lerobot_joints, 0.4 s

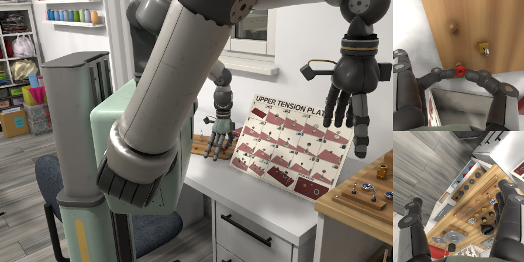R joints 155 18 -123 94 -84 59 60, 467 -131 376, 0 0 -100, 0 100 0, 126, tips 0 -75 145, 23 74 147, 0 74 147, -23 74 147. L joints 23 132 -66 128 -41 11 -23, 197 565 28, 0 0 -100, 57 82 0, 13, tips 0 19 129, 23 -89 140, 0 -12 130, -23 -88 141. Torso joints 565. Base. Camera 261 -788 629, -12 93 -35, 99 11 -4
{"right_j1.pos": 154.7, "right_j2.pos": 18.1, "right_j3.pos": -123.2, "right_j4.pos": 93.7, "right_j5.pos": -83.9, "right_j6.pos": 59.0, "right_j7.pos": 59.9, "right_grip.pos": 100, "right_thumb_x.pos": 0.0, "right_thumb_y.pos": -75.3, "right_thumb_z.pos": 145.1, "right_index_x.pos": 23.0, "right_index_y.pos": 73.6, "right_index_z.pos": 146.7, "right_middle_x.pos": 0.0, "right_middle_y.pos": 73.6, "right_middle_z.pos": 146.7, "right_ring_x.pos": -23.0, "right_ring_y.pos": 73.6, "right_ring_z.pos": 146.7, "left_j1.pos": 23.4, "left_j2.pos": 132.0, "left_j3.pos": -65.5, "left_j4.pos": 128.4, "left_j5.pos": -41.2, "left_j6.pos": 11.1, "left_j7.pos": -23.1, "left_grip.pos": 10, "left_thumb_x.pos": 0.0, "left_thumb_y.pos": 18.9, "left_thumb_z.pos": 128.9, "left_index_x.pos": 23.0, "left_index_y.pos": -89.0, "left_index_z.pos": 140.0, "left_middle_x.pos": 0.0, "left_middle_y.pos": -11.5, "left_middle_z.pos": 130.4, "left_ring_x.pos": -23.0, "left_ring_y.pos": -87.7, "left_ring_z.pos": 140.7, "t1.pos": 565.2, "forward.pos": 0.0, "left.pos": 0.0, "turn_left.pos": 0.0}

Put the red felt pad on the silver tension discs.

{"right_j1.pos": 154.7, "right_j2.pos": 18.1, "right_j3.pos": -123.2, "right_j4.pos": 93.7, "right_j5.pos": -83.8, "right_j6.pos": 59.0, "right_j7.pos": 59.9, "right_grip.pos": 100, "right_thumb_x.pos": 0.0, "right_thumb_y.pos": -75.3, "right_thumb_z.pos": 145.1, "right_index_x.pos": 23.0, "right_index_y.pos": 73.6, "right_index_z.pos": 146.8, "right_middle_x.pos": 0.0, "right_middle_y.pos": 73.6, "right_middle_z.pos": 146.8, "right_ring_x.pos": -23.0, "right_ring_y.pos": 73.6, "right_ring_z.pos": 146.8, "left_j1.pos": 23.6, "left_j2.pos": 132.7, "left_j3.pos": -65.0, "left_j4.pos": 128.7, "left_j5.pos": -41.5, "left_j6.pos": 11.9, "left_j7.pos": -23.0, "left_grip.pos": 0, "left_thumb_x.pos": 0.0, "left_thumb_y.pos": 16.7, "left_thumb_z.pos": 127.8, "left_index_x.pos": 23.0, "left_index_y.pos": -91.2, "left_index_z.pos": 138.5, "left_middle_x.pos": 0.0, "left_middle_y.pos": -6.6, "left_middle_z.pos": 127.9, "left_ring_x.pos": -23.0, "left_ring_y.pos": -87.4, "left_ring_z.pos": 140.9, "t1.pos": 565.2, "forward.pos": 0.0, "left.pos": 0.0, "turn_left.pos": 0.0}
